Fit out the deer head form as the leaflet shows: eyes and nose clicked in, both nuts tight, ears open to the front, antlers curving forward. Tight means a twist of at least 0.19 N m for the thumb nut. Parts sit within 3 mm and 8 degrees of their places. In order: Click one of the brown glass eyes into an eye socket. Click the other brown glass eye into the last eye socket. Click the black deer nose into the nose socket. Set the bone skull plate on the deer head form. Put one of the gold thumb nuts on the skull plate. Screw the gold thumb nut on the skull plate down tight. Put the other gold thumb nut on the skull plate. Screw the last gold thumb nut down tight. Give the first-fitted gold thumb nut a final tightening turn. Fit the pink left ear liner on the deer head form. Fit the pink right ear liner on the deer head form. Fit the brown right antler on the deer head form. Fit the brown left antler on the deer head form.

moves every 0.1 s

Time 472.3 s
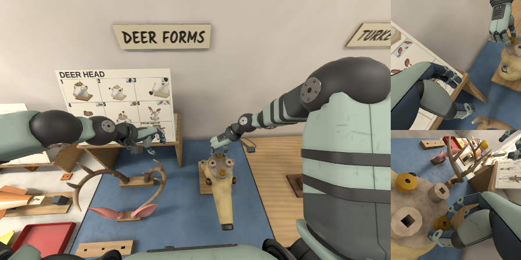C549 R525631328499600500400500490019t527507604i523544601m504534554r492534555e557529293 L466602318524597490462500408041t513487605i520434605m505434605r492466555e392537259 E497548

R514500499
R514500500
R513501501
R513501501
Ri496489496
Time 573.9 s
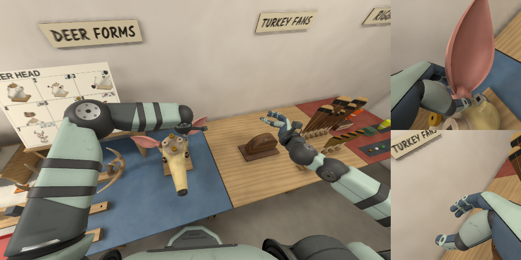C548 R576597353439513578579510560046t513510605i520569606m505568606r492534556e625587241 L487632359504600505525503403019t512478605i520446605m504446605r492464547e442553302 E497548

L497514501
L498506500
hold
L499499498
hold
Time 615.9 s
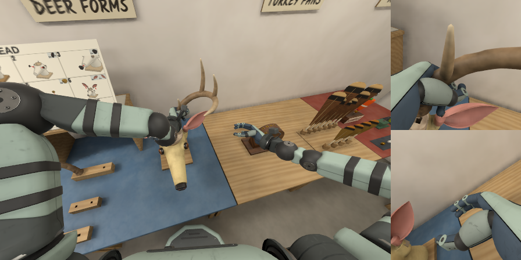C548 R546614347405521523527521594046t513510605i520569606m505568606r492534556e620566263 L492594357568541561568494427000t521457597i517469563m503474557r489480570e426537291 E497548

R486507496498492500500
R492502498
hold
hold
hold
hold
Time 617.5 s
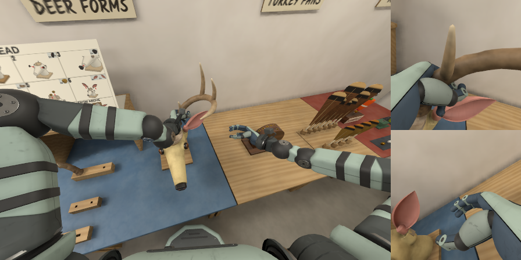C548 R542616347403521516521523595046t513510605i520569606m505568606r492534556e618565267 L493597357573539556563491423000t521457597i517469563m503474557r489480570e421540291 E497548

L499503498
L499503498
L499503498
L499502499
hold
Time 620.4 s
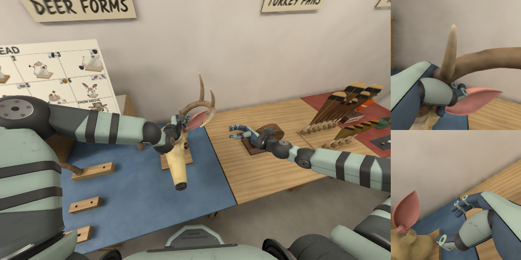C548 R542616347403521516521523595046t513510605i520569606m505568606r492534556e618565267 L493604357575538554562491422000t521457597i517469563m503474557r489480570e420545294 E497548

L499502498
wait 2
L500501499t500499500i500501499
L500499499t499500500i500501500m500500501
Lt500501500i500499500r500499500
Li500499500m500499500r500499501
Lt501501500i500499500m500499500r500499501
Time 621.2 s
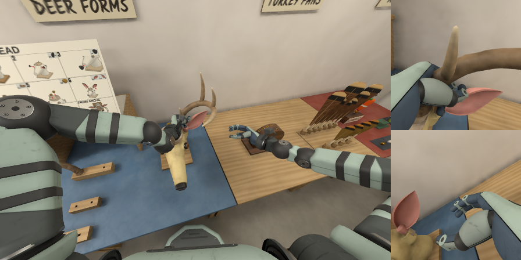C548 R542616347403521516521523595046t513510605i520569606m505568606r492534556e618565267 L493604357575538554562491422000t521458597i517469564m503474558r489479570e421545293 E497548

Lt500503501i500500502m500498503r500498504
L498498498t496518506i500492526m501488528r502479522
L498496497t494526507i501469539m500463544r503462528
L498495496t495529506i501466534m499460538r501453524
L497494496t495525502i500467515m499468519r499464511
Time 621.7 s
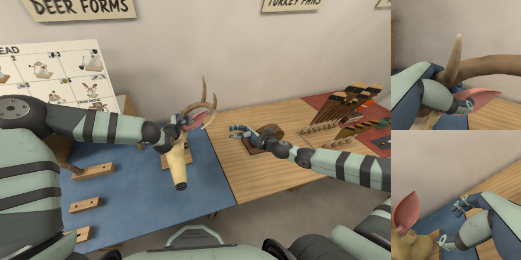C548 R542616347403521516521523595046t513510605i520569606m505568606r492534556e618565267 L493603356575538554561491422033t516485605i518440604m503440602r491438600e420544293 E497548

L496495496t496520500i500478503m500478505r499483503
L496496496t497516500i500481501m500482502r499485501
L497498496t499513499i500485501m500483501r499485501
L497498496t500510498m500487500r499488500
Lt500506499i500495499r499492500
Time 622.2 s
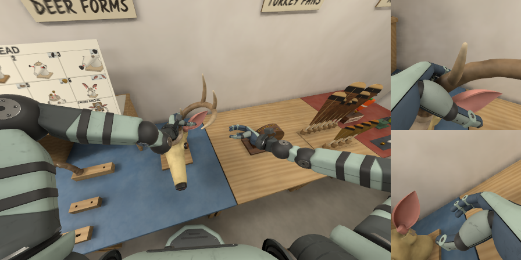C548 R542616347403521516521523595046t513510605i520569606m505568606r492534556e618565267 L491601354575538554562491422080t513508604i518415606m503415605r490415602e418543292 E497548

Lt500502500
Lm500499500r500498500
Li500497499
hold
R499495500 L496498496
R499490500 L493496493
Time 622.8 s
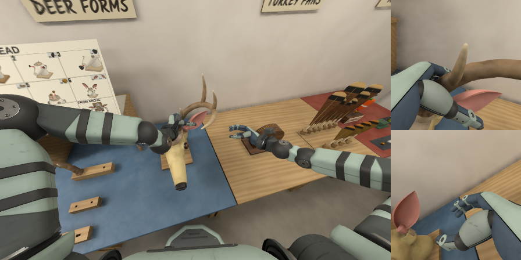C548 R542615347403521516521523595046t513510605i520569606m505568606r492534556e618565267 L491601354575538554562491422081t513509604i518415606m503413605r490412602e418543291 E497548

R498485500 L489492488
R498481500 L486490484
R498479501 L484489482
R499478501 L483489482
R499478502 L484489483
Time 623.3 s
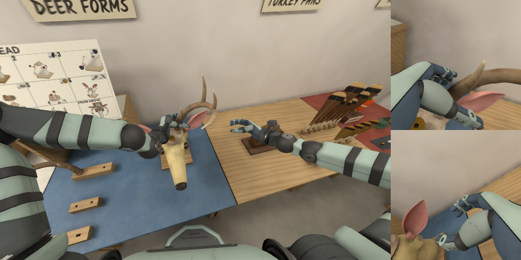C548 R541606348403521516521523595046t513510605i520569606m505568606r492534556e619562264 L484597347575538554562491422081t513509604i518415606m503413605r490412602e411539285 E497548

R498480502 L485490484
R498484502 L488493486
R498489501 L491495490
R499493500 L495497494
hold
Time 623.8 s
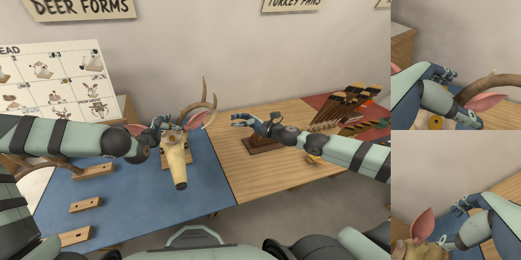C548 R541599349403521516521523595046t513510605i520569606m505568606r492534556e619559263 L479593342575538554562491422081t513509604i518415606m503413605r490412602e406537280 E497548

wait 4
R500500498
hold
hold
R499499499
hold
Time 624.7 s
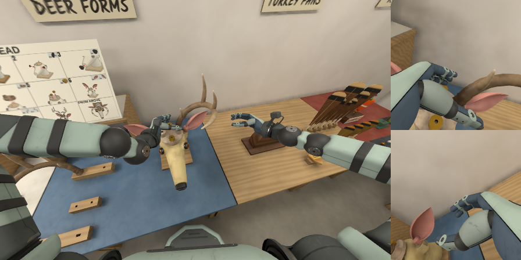C548 R541599349403521516521523595046t513510605i520569606m505568606r492534556e619559263 L479593342575538554562491422081t513509604i518415606m503413605r490412602e405537280 E497548

hold
B494504502
B484511507
B472519512
B462525516
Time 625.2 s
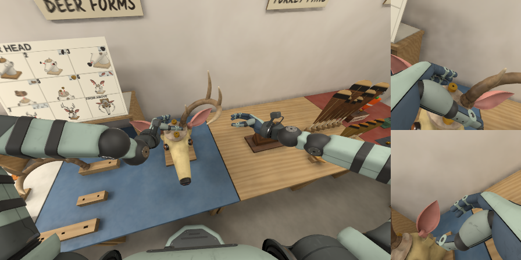C549 R540600348403521516521524595046t513510605i520569606m505568606r492534556e617559260 L478594340575538554562490422081t513509604i518415606m503413605r490412602e403537277 E497548

B454531518
B449534521
B446536522
B446535522
B450533520
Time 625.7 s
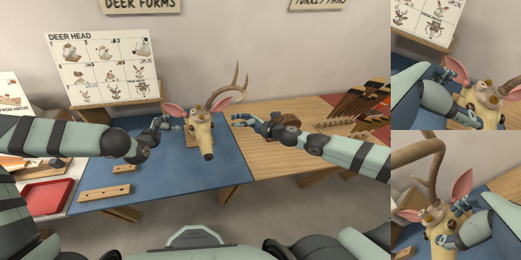C548 R541599349403521516521523595046t513510605i520569606m505568606r492534556e622559265 L479593342575538554562491422081t513509604i518415606m503413605r490412602e408537283 E497548

B455529519
B463524516
B474518511
B487510506
B496506503
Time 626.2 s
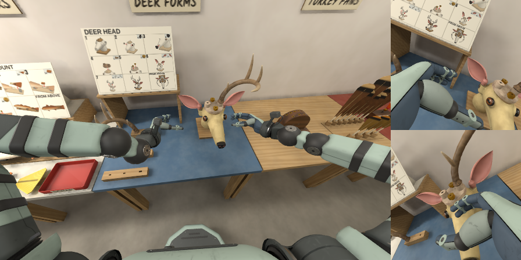C548 R542599350404521516521523595046t513510605i520569606m505568606r492534556e620559265 L479593343575537555562491422081t513509604i518415606m503413605r490412602e407537282 E497548

B503509506
R502501501500499500500 B507520512
B509532519
B511543525
B513552531
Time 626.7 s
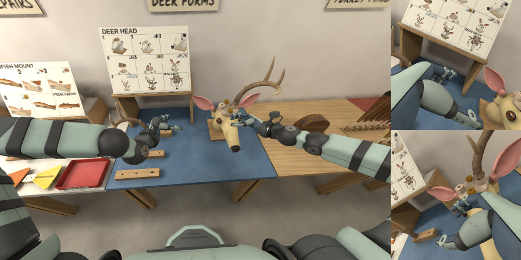C548 R540599349403521515520523595046t513510605i520569606m505568606r492534556e621559261 L477593342575538555562491422081t513509604i518415606m503413605r490412602e406538280 E497548

L496499498500501500500 B515558535
B516563538
B516566539
B517568541
B516567540
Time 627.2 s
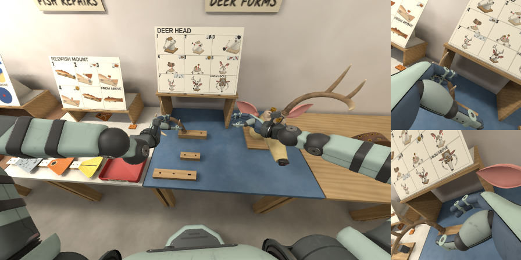C548 R541599349403521515520523595046t513510605i520569606m505568606r492534556e623559260 L478593341575538554561491421081t513509604i518415606m503413605r490412602e409537279 E497548

B516563538
B514558535
L503499498 B513551531
B511543526
B509532519
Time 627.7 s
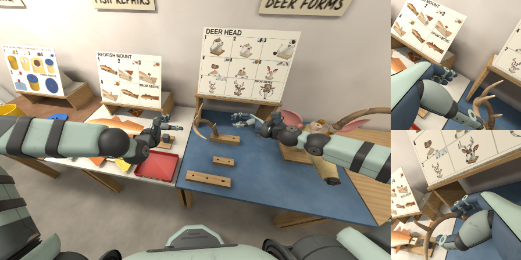C548 R542599349403521515520523595046t513510605i520569606m505568606r492534556e623559261 L479594341575538554561490421081t513509604i518415606m503413605r490412602e408537279 E497548

B506522513
B503510506
hold
hold
hold
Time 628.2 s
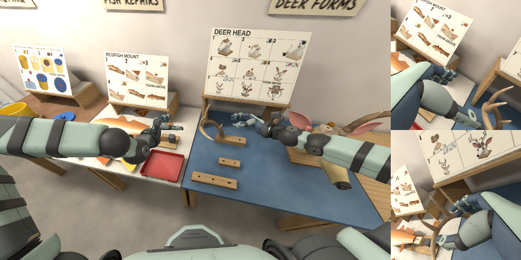C548 R541599349403521515520523595046t513510605i520569606m505568606r492534556e619559262 L479593341575538554561491421081t513509604i518415606m503413605r490412602e405537279 E497548

hold
hold
hold
hold
hold
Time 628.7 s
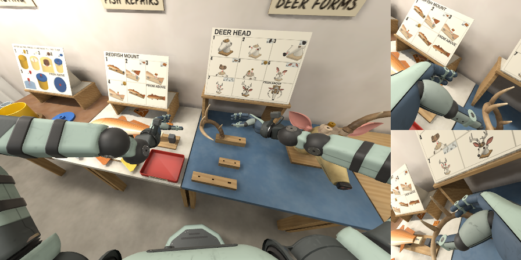C548 R541599349403521515520523595046t513510605i520569606m505568606r492534556e619559263 L479594342575538554561490421081t513509604i518415606m503413605r490412602e405537279 E497548

hold
Rt500499500i499502500m500501500
Rt499494501i499508501m500505501r500499508
Rt499486500i498514500m499513500r499506529
Rt500483499i498514500m498518500r498527544
